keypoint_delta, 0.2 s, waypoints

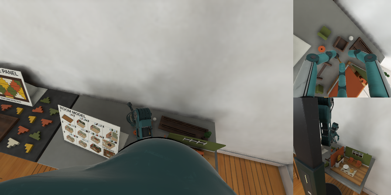R -29 745 315, 25 93 26, 97 -23 -12, 37, tips 0 -27 153, 23 14 153, -23 13 153. Base. Camera 922, 0 83 55, 100 0 0

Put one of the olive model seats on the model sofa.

R490512543440501475440531433t500500500i500500500m499500500 B500500500
